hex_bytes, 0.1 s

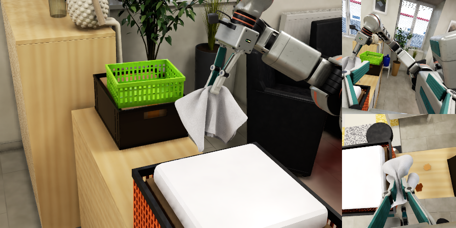R 135 453 1026, -35 91 -21, -50 0 87, 13. L 506 333 859, -34 7 94, 94 1 34, 144. Camera 1662, 2 47 88, 100 -4 0

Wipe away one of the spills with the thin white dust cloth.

76A8CE88F7C57FD85FF25800800800800800800000
